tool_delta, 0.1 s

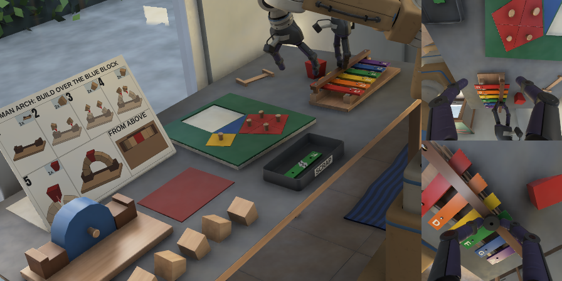R 324 671 1714, 0 100 0, -12 0 99, 28, tips 0 -23 146, 0 22 146. L 160 576 1468, 24 94 24, -75 2 66, 89, tips 0 53 146, 0 -53 147. Base. Camera 749, -6 46 89, 99 13 0

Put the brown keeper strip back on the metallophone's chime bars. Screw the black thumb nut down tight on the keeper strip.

R500500500500500500472t500517493i500476490 L500500500500500500501t500500500i500500500
